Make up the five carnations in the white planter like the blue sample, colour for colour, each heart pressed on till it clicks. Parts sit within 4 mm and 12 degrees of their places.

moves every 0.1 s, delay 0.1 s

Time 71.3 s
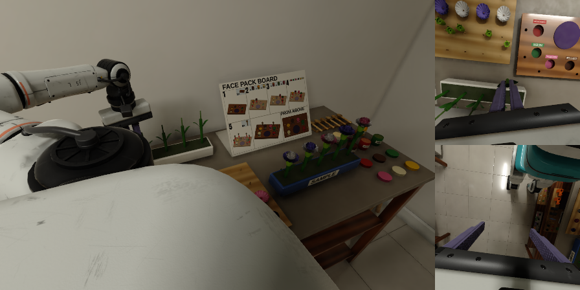C539 R576563213500600500464500593128e590529148 L432614384500600500416500446011e403538317 E569539

L468466528501516501500
L469469528501516501500
L475483522500513501500
L482499516500509501500
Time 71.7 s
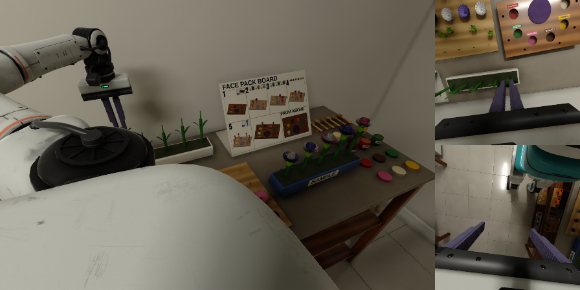C539 R576563214500600500464500593128e590529148 L419600396501600500405501468011e407534323 E569539

L490509509501505501500
L497513502
L500509500
L500503500
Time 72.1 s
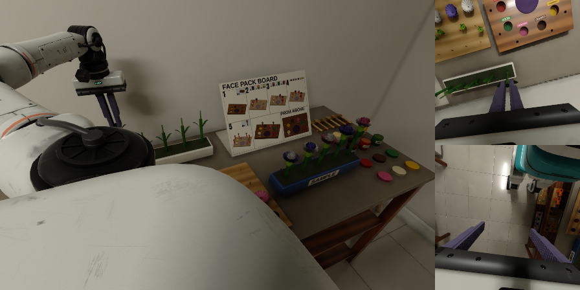C539 R576563214500600500464500593128e590529148 L415604399500600500403500474011e408535325 E569539

Le500503501
hold
hold
L500504500
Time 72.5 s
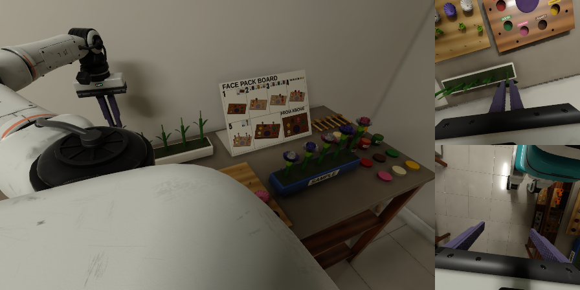C539 R576563213500600500464500593128e590529148 L415604399500600500403500474011e408536325 E569539

L500508499
L500508499
L500507500
L500508500
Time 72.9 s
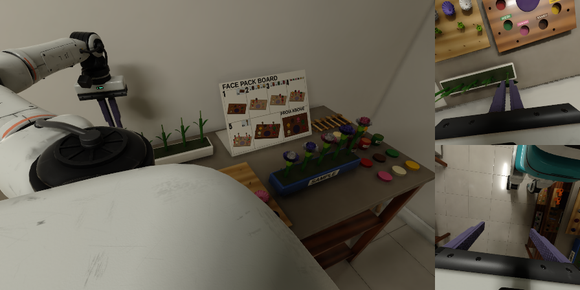C539 R576563214500600500464500593128e590529148 L415607399500600500403500474011e407537324 E569539

L500508500
hold
L500501500
hold
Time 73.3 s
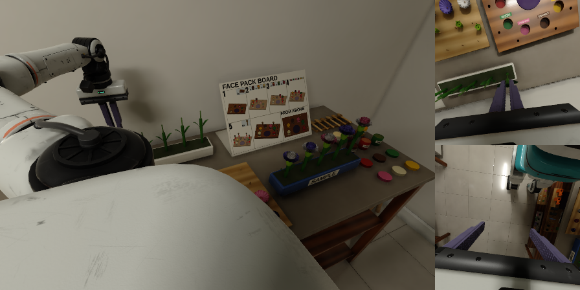C539 R576563214500600500464500593128e590529148 L415609399500600500403500474011e407537324 E569539

hold
L500509499
L501519499
L500524500e500512502
L500525500
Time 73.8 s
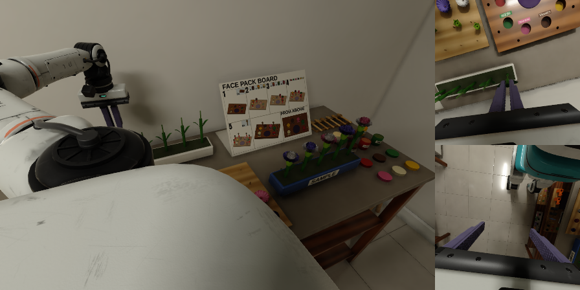C539 R576563214500600500464500593128e590529148 L415613399500600500403500474011e407539324 E569539

L500525500
L500524500
L500518500
L500512500500500500515
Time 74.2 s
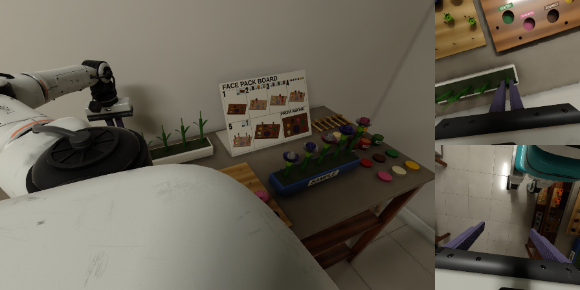C539 R576563214500600500464500593128e590529148 L415625399500600500403500474011e408544325 E569539

L500506500500500500509
hold
hold
hold
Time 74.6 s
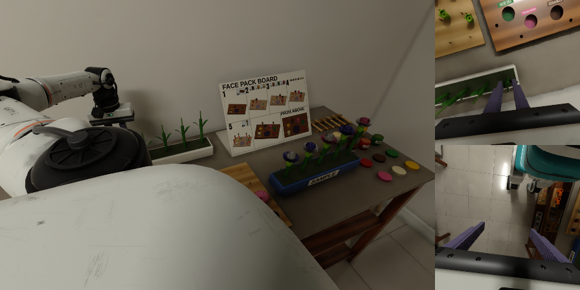C539 R576563214500600500464500593128e590529148 L415628399500600500403500474020e408545326 E569539

hold
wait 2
L500488500
L501475500
L503465496e495490493
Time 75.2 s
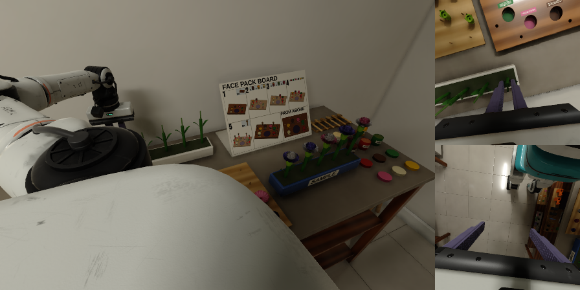C539 R576563213500600500464500593128e590529148 L415624399500600500403500474020e408542325 E569539

L507462490
L516476479500498500500
L525495468499497500516
L530508464499497499500e489499476
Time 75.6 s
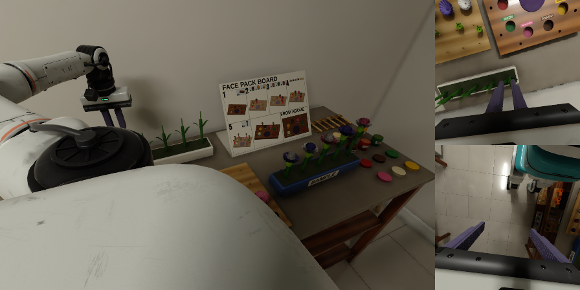C539 R576563214500600500464500593128e590530148 L419613394499600501404500473020e405539320 E569539

L531516464500497499500e491506480
L529520463499497499500
L528522464499497499500
L527523464499497499500e495505486
